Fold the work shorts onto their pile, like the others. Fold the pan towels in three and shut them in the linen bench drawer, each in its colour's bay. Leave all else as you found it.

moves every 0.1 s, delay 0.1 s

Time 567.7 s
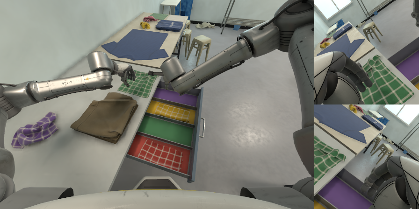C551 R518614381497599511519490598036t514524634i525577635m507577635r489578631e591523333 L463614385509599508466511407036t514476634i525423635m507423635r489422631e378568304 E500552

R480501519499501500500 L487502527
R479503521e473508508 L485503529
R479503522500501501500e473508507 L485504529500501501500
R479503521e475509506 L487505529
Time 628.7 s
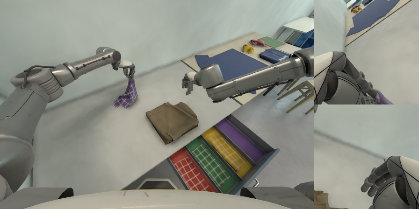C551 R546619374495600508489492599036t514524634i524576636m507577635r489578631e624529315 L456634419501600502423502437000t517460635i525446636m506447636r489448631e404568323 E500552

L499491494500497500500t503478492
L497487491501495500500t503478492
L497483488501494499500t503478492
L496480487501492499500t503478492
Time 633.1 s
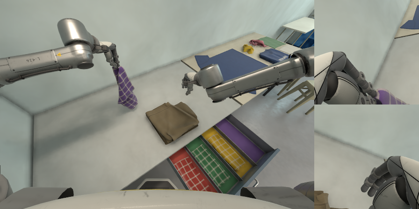C551 R545619374495600508489492599036t514524634i524576636m507577635r489578631e624529316 L450586385507599513481514403000t517460635i525446636m506447636r489448631e371549299 E500552

Lt502478492
Lt502478492
Lt502478492
Lt502478492
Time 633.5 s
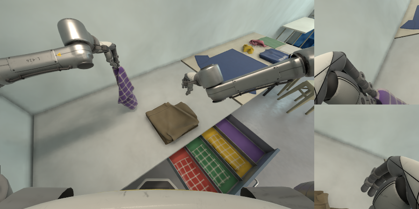C551 R545619374495600508489492599036t514524634i524576636m507577635r489578631e624529316 L450586385507599513481514403000t517460635i525446636m506447636r489448631e371549299 E500552

Lt502478492
Lt502478492
Lt502478492
Lt502478492
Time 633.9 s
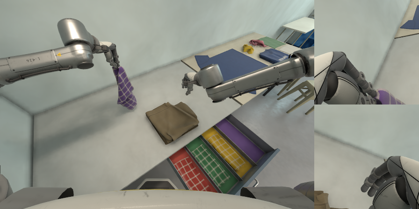C551 R545619374495600508489492599036t514524634i524576636m507577635r489578631e624529316 L450586385507599513481514403000t517460635i525446636m506447636r489448631e371549299 E500552

Lt502478492
Lt502478492
Lt502478492
Lt502478492
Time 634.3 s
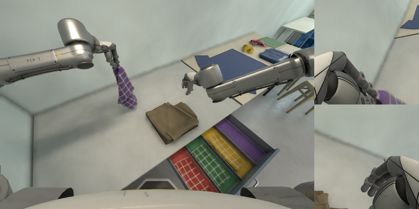C551 R545619374495600508489492599036t514524634i524576636m507577635r489578631e624529316 L450586385507599513481514403000t517460635i525446636m506447636r489448631e371549299 E500552

Lt502478492
Lt502478492
Lt502478492
Lt502478492
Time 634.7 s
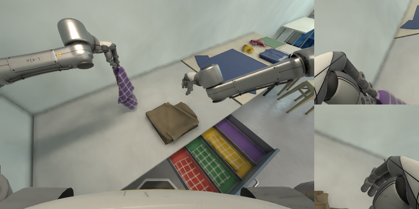C551 R545619374495600508489492599036t514524634i524576636m507577635r489578631e624529316 L450586385507599513481514403000t517460635i525446636m506447636r489448631e371549299 E500552

Lt502478492
Lt502478492
Lt502478492
Lt502478492
Lt502478492
R499499500500500501500 Lt502478492
R495499503499499502500 Lt502478492
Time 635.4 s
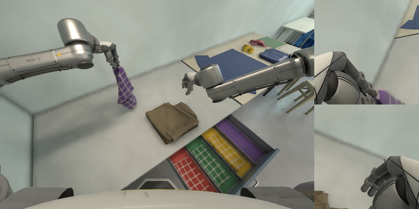C551 R545619374495600508489492599036t514524634i524576635m507577635r489578631e624529316 L450586385507599513481514403000t517460635i525446636m506447636r489448631e371549299 E500552

R491499506499497504500 Lt502478492
R486499510498496506500 Lt502478492
R482499513498495508500 Lt502478492
R478499515497495509500 Lt502478492
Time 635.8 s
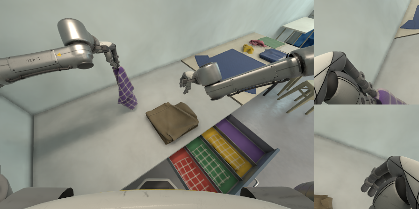C551 R541619377489599505485493599036t514524634i524576636m507577635r489578631e623530317 L450586385507599513481514403000t517460635i525446636m506447636r489448631e371549299 E500552

R476500516497494510500 Lt502478492
R475500516497494510500 Lt502478492
R475500515497494511500e485510512 Lt502478492
R475500514497494511500e484508512 Lt502478492
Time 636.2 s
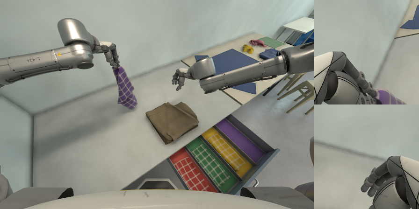C551 R531619384476597498478496597036t514524634i524576636m507577635r489578631e619533321 L450586385507599513481514403000t517460635i525446636m506447636r489448631e371549299 E500552

R475501512497494511500 Lt502478492
R474502512497494510500 Lt502478492
R473502511497494510500 Lt502478492
R473503511497494511500 Lt502478492
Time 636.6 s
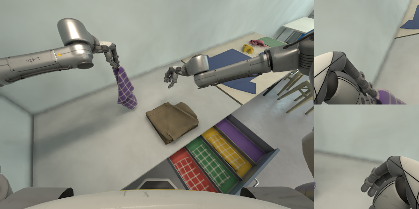C551 R519620390462592490469498595036t514524634i524576635m507577635r489578631e612536325 L450586385507599513481514403000t517460635i525446636m506447636r489448631e371549299 E500552

R473503510497494511500 Lt502478492
R473503509497494510500 Lt502478492
R473502508497495510500 Lt502478492
R473502508496495511500 Lt502478492
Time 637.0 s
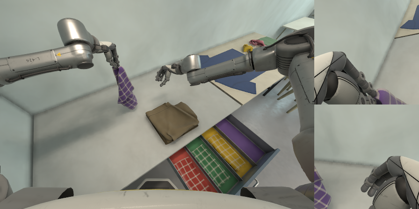C551 R506622394450585481460498592036t514524634i524576636m507577635r489578631e603540330 L450586385507599513481514403000t517460635i525446636m506447636r489448631e371549299 E500552

R474503508495494510500 Lt502478492
R473504508494494510500 Lt502478492
R473506507494494510500 Lt502478492
R472507505494494510500 Lt502478492
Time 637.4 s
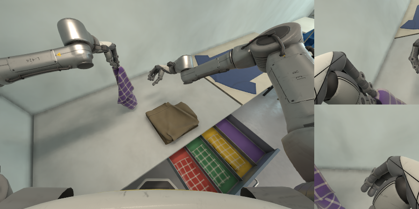C551 R494623397441574469453499588036t514524634i524576635m507577635r489578631e588541336 L450586385507599513481514403000t517460635i525446636m506447636r489448631e371549299 E500552

R472508504494494509500 Lt502478492
R473509503493494509500 Lt502478492
R473509502494495509500 Lt502478492
R475508501495495509500e465549495 Lt502478492
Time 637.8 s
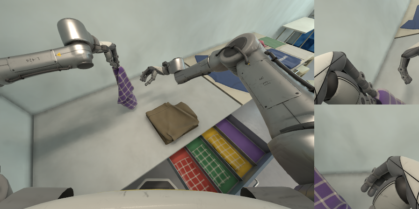C551 R481626399435562456444500583036t514524634i524576636m507577635r489578631e570550338 L450586385507599513481514403000t517460635i525446636m506447636r489448631e371549298 E500552

R480507500496496507500e470550492 Lt502478492
R487505499496498505500e474542491 Lt502478492
R493502498498499504500 Lt502478492
Lt502478492
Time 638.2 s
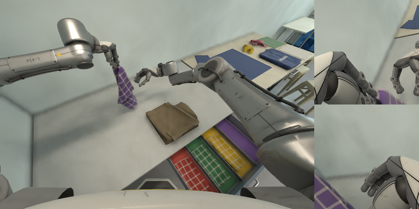C551 R472629400433552447439501579036t514524634i524576636m507577635r489578631e558567336 L450586385507599513481514403000t517460635i525446636m506447636r489448631e371549298 E500552

R501499497 Lt502478492
Lt502478492
Lt502478492
Lt502478492
Lt502478492
R502497495 Lt502478492
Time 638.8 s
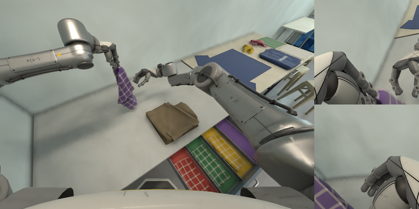C551 R471630400432550447438500579036t514524634i524576636m507577635r489578631e556570335 L450587385507599513481514403000t517460635i525446636m506447636r489448631e371549298 E500552

R503497495 Lt502478492
Lt502478492
Lt502478492
Lt502478492
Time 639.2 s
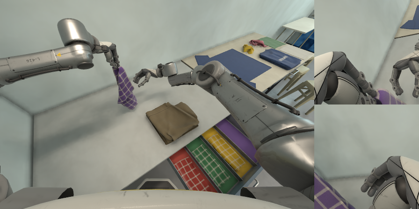C551 R471629399432550447439500579036t514524634i524576636m507577635r489578631e557568336 L450586385507599513481514403000t517460635i525446636m506447636r489448631e371549298 E500552

Lt502478492
R501498496 Lt502478492
R500498494 Lt502478492
R499498493499500500500e501506498 Lt502478492
R498499492e501507498 Lt502478492
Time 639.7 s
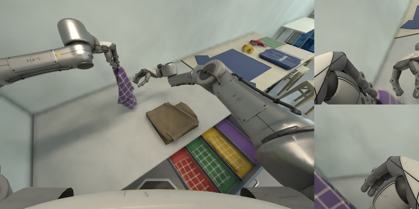C551 R471629399432550447438500579036t514524634i524576636m507577635r489578631e558568336 L450586385507599513481514403000t517460635i525446636m506447636r489448631e371549298 E500552

R497499491e501504499 Lt502478492
R496497491 Lt502478492
R496498490 Lt502478492
R496499490 Lt502478492
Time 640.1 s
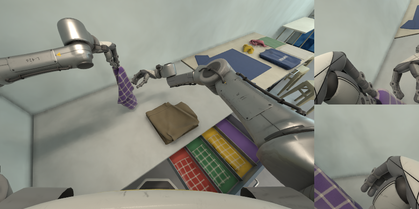C551 R468629395432550446438500579036t514524634i524576635m507577635r489578631e561566336 L450586385507599513481514403000t517460635i525446636m506447636r489448631e371549298 E500552

R496500490 Lt502478492
R496501490 Lt502478492
R496501490 Lt502478492
R495502491 Lt502478492
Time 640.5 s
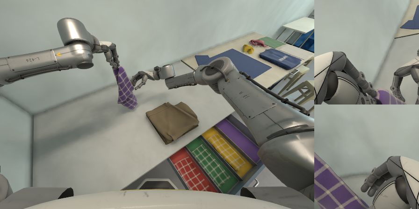C551 R466630392432550446438500579036t514524634i524576636m507577635r489578631e562566336 L450586385507599513481514403000t517460635i525446636m506447636r489448631e371549298 E500552

R495502493 Lt502478492
R495503493 Lt502478492
R497502494 Lt502478492
R498501495 Lt502478492
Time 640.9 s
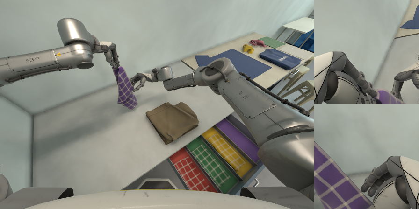C551 R464631390432550446438501579036t514524634i524576636m507577635r489578631e562566336 L450586385507599513481514403000t517460635i525446636m506447636r489448631e371549298 E500552

R499500497 Lt502478492
Lt502478492
Lt502478492
Lt502478492
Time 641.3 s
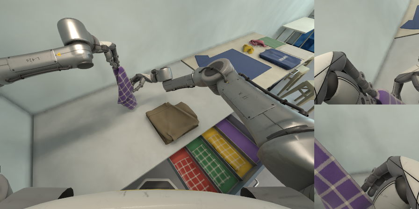C551 R463632389432550446438500579036t514524634i524576636m507577635r489578631e562567336 L450586385507599513481514403000t517460635i525446636m506447636r489448631e371549298 E500552

Lt502478492
Lt502478492
Lt502478492
Lt502478492
Lt502478492
R501499499 Lt502478492
Lt502478492
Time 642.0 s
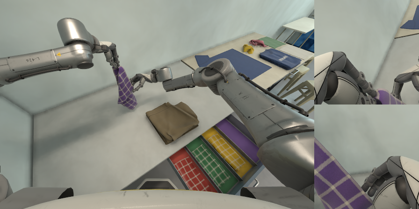C551 R463632390432550446438500579036t514524634i524576636m507577635r489578631e561567336 L450586385507599513481514403000t517460635i525446636m506447636r489448631e371549298 E500552

Lt502478492
Lt502478492
Lt502478492
Lt502478492
Lt502478492
Lt502478492
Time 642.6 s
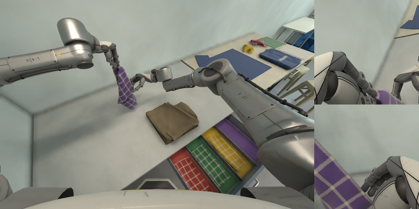C551 R463632390432550446438500579036t514524634i524576636m507577635r489578631e561567336 L450586385507599513481514403000t517460635i525446636m506447636r489448631e371549298 E500552

Rt500501500i500499500r500499500 Lt502478492
Rt501505500i500496500m500496500r500496500 Lt502478492
Ri500495500r500495500 Lt502478492
Rt501504500i500495500m500496500r500495500 Lt502478492
Rt501504500i500495500m500496500r500495500 Lt502478492
Ri500495500m500496500r500495500 Lt502478492
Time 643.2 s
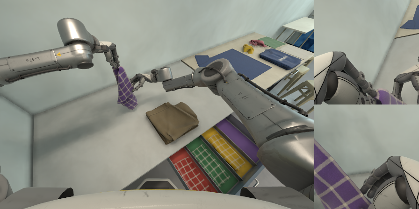C551 R463632390432550446438500579026t515529634i524571636m507573635r489572631e561567336 L450586385507599513481514403000t517460635i525446636m506447636r489448631e371549298 E500552

Rt501503500i500495500m500496500r500495500 Lt502478492
Rt500503500i500494500m500496500r500495500 Lt502478492
Rt501503500i500494500m500496500r500495500 Lt502478492
Rt501503500i500494500m500496500r500495500 Lt502478492
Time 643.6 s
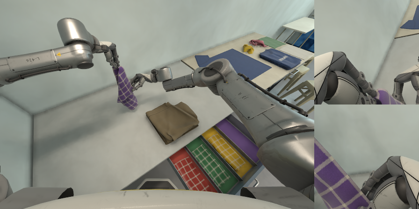C551 R463632390432550446438500579017t516533634i525564636m507567635r489566631e561567336 L450586385507599513481514403000t517460635i525446636m506447636r489448631e371549298 E500552

Rt501504500i500494499m500495500r500495500 Lt502478492
Ri500494499m500495500r500495500 Lt502478492
Rt501504500i500495500m500495500r500494500 Lt502478492
Rt501504500i500496500m500495500r500494500 Lt502478492
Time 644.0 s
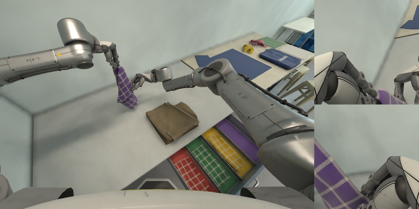C551 R463632390432550446438500579006t516537634i525557635m507561635r489559632e561567336 L450586385507599513481514403000t517460635i525446636m506447636r489448631e371549298 E500552

Ri500495499m500495500r500494500 Lt502478492
Rt501504500i500495499m500495500r500495500 Lt502478492
Rt501505500m500495500 Lt502478492
Rt501506500m500494500 Lt502478492
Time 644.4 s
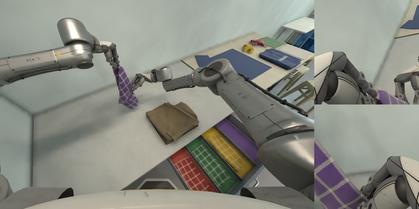C551 R463632390432550446438500579000t516539635i526554636m507556636r489552632e561567336 L450586385507599513481514403000t517460635i525446636m506447636r489448631e371549298 E500552

Rt501505499i499497499m500498499 Lt502478492
Rt502513496i498493497m499496497 Lt502478492
Rt502520493i497489495m499494496 Lt502478492
Rt503522492i496487495m499492497 Lt502478492
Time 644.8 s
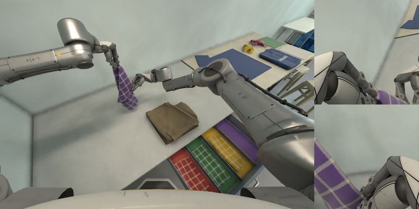C551 R463632390432550446438500579000t517540635i526554636m506555636r489551632e561567336 L450586385507599513481514403000t517460635i525446636m506447636r489448631e371549298 E500552

Rt503522492 Lt502478492
Rt502522493 Lt502478492
Rt502521493 Lt502478492
Rt502521493 Lt502478492
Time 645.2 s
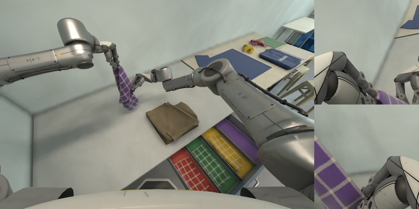C551 R463632390432550446438500579000t517540635i525555636m506553636r489551632e561567336 L450586385507599513481514403000t517460635i525446636m506447636r489448631e371549298 E500552

Rt502521492 Lt502478492
Rt502521492 Lt502478492
Rt502521492 Lt502478492
Rt502521492 Lt502478492
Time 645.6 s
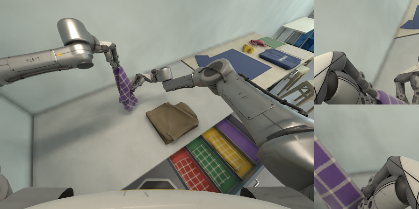C551 R463632390432550446438500579000t517540635i525555636m506553636r489551632e561567336 L450586385507599513481514403000t517460635i525446636m506447636r489448631e371549298 E500552

Rt502521492 Lt502478492
Rt502521493 Lt502478492
Rt502521493 Lt502478492
Rt502521493 Lt502478492
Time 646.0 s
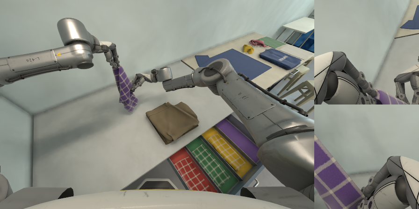C551 R463632390432550446438500579000t517540635i525555636m506553636r489551632e561567336 L450586385507599513481514403000t517460635i525446636m506447636r489448631e371549298 E500552

Rt502521492 Lt502478492
Rt502521492 Lt502478492
Rt502521492 Lt502478492
Rt502521492 Lt502478492
Rt502521492 Lt502478492
R504498497501500499500t502521492 Lt502478492
R507497496502501498500t502521492 Lt502478492
R512494496503503497500t502521493 L501498499500499500500t502478492
R516493495504504496500t502521493 L502497499t502478492
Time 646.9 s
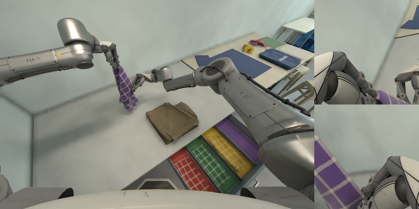C551 R464632389432551447439500579000t517540635i525555636m506553636r489551632e564566336 L450586385507599513481514403000t517460635i525446636m506447636r489448631e371549298 E500552

R519491494505504494500t502521493 Lt502478492
R519489493506505493500t502521492 L503497498t502478492
R519488494507505493500t502521492 L502498498501499501500t502478492
R519488494507505492500t502521492 L502498499t502478492
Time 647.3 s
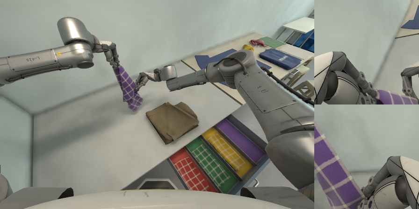C551 R471629388433561456445499583000t517541635i525555636m506553636r489551632e577559337 L451586385507599513482514403000t517460635i525446636m506447636r489448631e371549299 E500552

R518487494506505492500t502521492 L502498499500499500500t502478492
R517487494506505493500t502521493 Lt502478492
R517486495506505492500t502521493 Lt502478492
R517484495505505492500t502521493 L502498499500499500500t502478492
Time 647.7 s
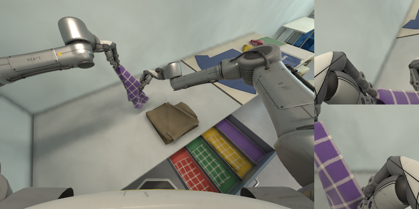C551 R478624387438572468451496587000t517540635i525555636m506553636r489551632e589554335 L451585385507599513484514402000t517460635i525446636m506447636r489448631e372549299 E500552

R516482496504505492500t502521492 Lt502478492
R515483497504505492500t502521492 L502498498t502478492
R513482498505504492500t502521492 L502498498501499500500t502478492
R512481498505504492500t502521492 Lt502478492
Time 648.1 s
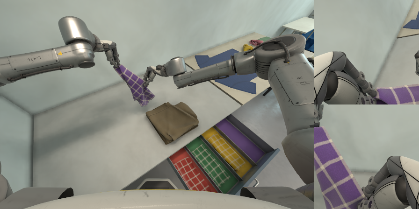C551 R485617387445581479458495591000t517541635i525555636m506553636r489551632e595545334 L451585385507599513484514402000t517460635i525446636m506447636r489448631e372549300 E500552

R512481498505505492500t502521492 L502498499500499501500t502478492
R513481498504505492500t502521492 L502499499t502478492
R514481497504505491500t502521492 L503499499500499500500t502478492
R514480498505505491500t502521492 Lt502478492
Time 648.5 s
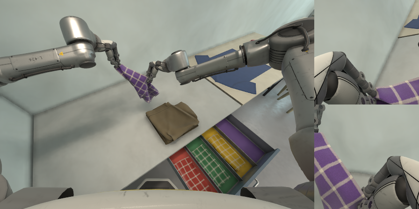C551 R491610387453588489464493593000t517540635i525555636m506553636r489551632e598535332 L452585385506599513486514402000t517460635i525446636m506447636r489448631e372549300 E500552

R513481497504505492500t502521492 L502498498500499500500t502478492
R512481497504504492500t502521492 L503498498t502478492
R513480497504505491500t502521492 L505498498501499501500t502478492
R513479497503505492500t502521493e491467494 L506498498t502478492
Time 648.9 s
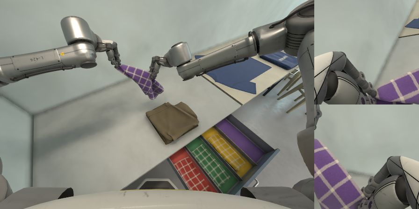C551 R497602387463593498470490595000t517540635i525555636m506552636r489551632e598523330 L452585385506599513487514402000t517460635i525446636m506447636r489448631e373549301 E500552

R512479497503505492500t502521492e490468494 L508498498501499501500t502478492
R511479497503505492500t502521492 L508498498501498500500t502478492
R512480497503505491500t502521492 L509499498501498500500t502478492
R513481498503505491500t502521492 L510500499t502478492
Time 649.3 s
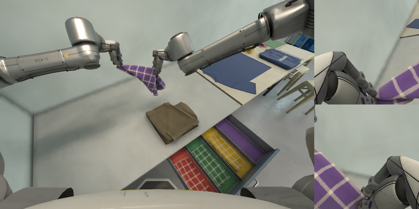C551 R502594386474596505477488597000t517540635i525555636m506552636r489551632e596511327 L455585385505599515489515402000t517460635i525446636m506447636r489448631e375550303 E500552

R514485498503505492500t502521492 L511499499501499501500t502478492
R515489498503504493500t502521492 L512499499t502478492
R517492498502503495500t502521492 L513499499t502478492e510500510
R518493498502502497500t502521492 L515499499t502478492e511499511
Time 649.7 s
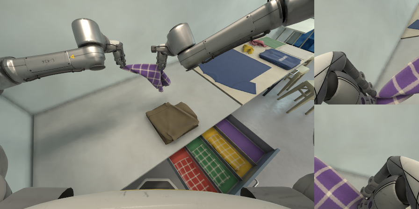C551 R508588386486598511482486597000t517541635i525555636m506552636r489551632e594502324 L460585385505599516490516402000t517460635i525446636m506447636r489448631e378551306 E500552

R519494498502502498500t502521492e507493493 L517498499501499501500t502478492
R521495498501502498500t502521492e508494494 L519497499t502478492
R523495499501502498500t502521492e511496494 L520498499501499500500t502478492
R524497499501502498500t502521492 L522499498t502478492
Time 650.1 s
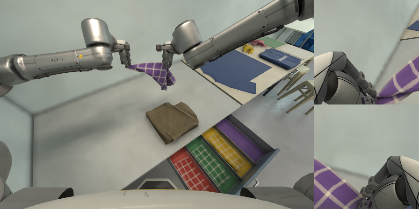C551 R516585386490598514485484598000t517541635i525555636m506552636r489551632e597499321 L466584385504599517491517402000t517460635i525446636m506447636r489448631e382551311 E500552

R523497500501502498500t502521492 L521499498t502478492
R521498499501501498500t502521492 L520499498t502478492
R517499498501501498500t502521492 L516500499t502478492
R512500498t502521492 L512500499t502478492
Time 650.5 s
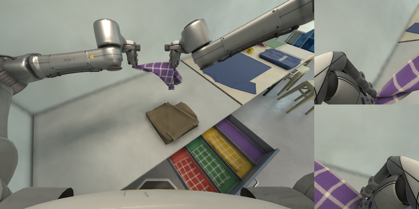C551 R525584387493598516487483598000t517541635i525555636m506552635r489551632e603498317 L475584385504598517492517402000t517460635i525446636m506447636r489448631e389552316 E500552

R507499499t502521492 L506500499t502478492
R503499499t502521492 Lt502478492
Rt502521492 L499499499t502478492
Rt502521492 Lt502478492
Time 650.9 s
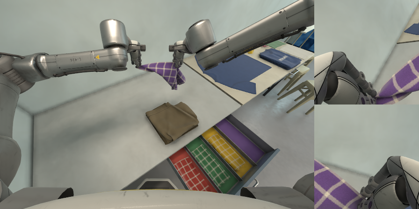C551 R528584387494598517488483598000t517541635i525555636m506552635r489551632e605498316 L479584385504598517492517402000t517460635i525446636m506447636r489448631e392553319 E500552

Rt502521492 Lt502478492
Rt502521492 Lt502478492
Rt502521492 Lt502478492
Rt502521492 Lt502478492
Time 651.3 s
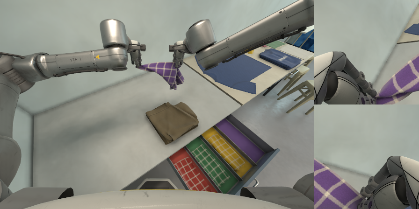C551 R528584387494598517488483598000t517541635i525555636m506552635r489551632e605498316 L479584386504598517492517402000t517460635i525446636m506447636r489448631e392553319 E500552

Rt502521492 Lt502478492
Rt502521492 Lt502478492
Rt502521492 Lt502478492
Rt502521492 Lt502478492
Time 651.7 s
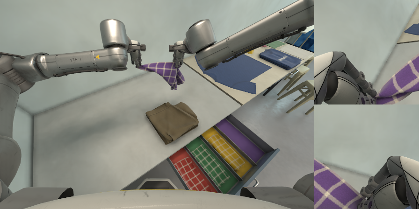C551 R528584387494598517488483598000t517541635i525555636m506552635r489551632e605498316 L479584386504598517492517402000t517460635i525446636m506447636r489448631e392553319 E500552

Rt502521492 Lt502478492
Rt502521492 Lt502478492
Rt502521492 Lt502478492
Rt502521492 Lt502478492
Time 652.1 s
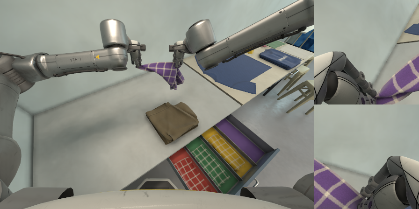C551 R528584387494598517488483598000t517541635i525555636m506552635r489551632e605498316 L479584386504598517492517402000t517460635i525446636m506447636r489448631e392553319 E500552

Rt502521492 Lt502478492
Rt502521492 Lt502478492
Rt502521492 Lt502478492
Rt502521492 Lt502478492
Rt502521492 Lt502478492
Rt502521492 Lt502478492
Ri500504501 Lt502478492
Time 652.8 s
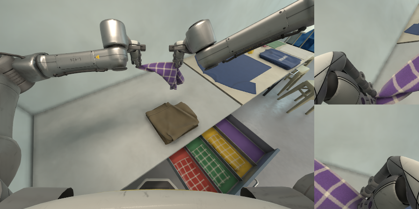C551 R528584387494598517488483598000t517541635i525555636m506552635r489551632e605498316 L479584386504598517492517402000t517460635i525446636m506447636r489448631e392553319 E500552

Lt502478492
Ri499504501 Lt502478492
Ri499504501 Lt502478492
Ri499504501 Lt502478492
